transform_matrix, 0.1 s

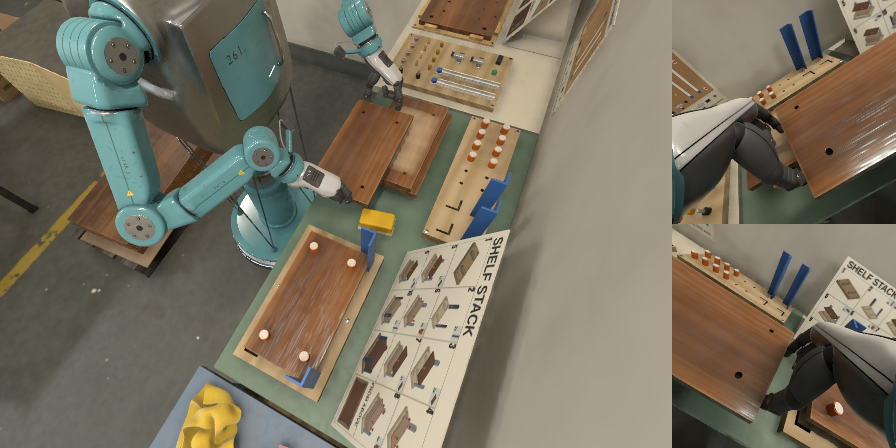R 395 -148 111, 1 23 -97, 100 -1 1, 47, tips 14 4 124, 15 89 125, 6 44 74. L 396 164 112, 0 -23 -97, -100 0 0, 46, tips 13 -5 124, 15 -89 125, 6 -43 74. Base. Camera 635 -511 808, -25 38 -89, 90 44 -6
right matrix: 0.007 1.000 0.008 0.395 0.972 -0.008 0.235 -0.148 0.235 0.006 -0.972 0.111; gripper: 0.047; thumb: 0.014 0.004 0.124; index: 0.015 0.089 0.125; middle: 0.006 0.044 0.074
left matrix: 0.004 -1.000 0.002 0.396 -0.973 -0.005 -0.231 0.164 0.231 -0.001 -0.973 0.112; gripper: 0.046; thumb: 0.013 -0.005 0.124; index: 0.015 -0.089 0.125; middle: 0.006 -0.043 0.074
base: 0.000 0.000 0.000

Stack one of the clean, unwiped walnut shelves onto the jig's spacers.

right matrix: -0.006 1.000 0.008 0.394 0.969 0.004 0.248 -0.142 0.247 0.009 -0.969 0.113; gripper: 0.045; thumb: 0.019 0.005 0.124; index: 0.019 0.087 0.126
left matrix: -0.008 -1.000 0.003 0.395 -0.970 0.007 -0.244 0.157 0.244 -0.005 -0.970 0.115; gripper: 0.045; thumb: 0.019 -0.007 0.124; index: 0.019 -0.087 0.125; middle: 0.006 -0.044 0.074
base: 0.000 -0.006 0.000
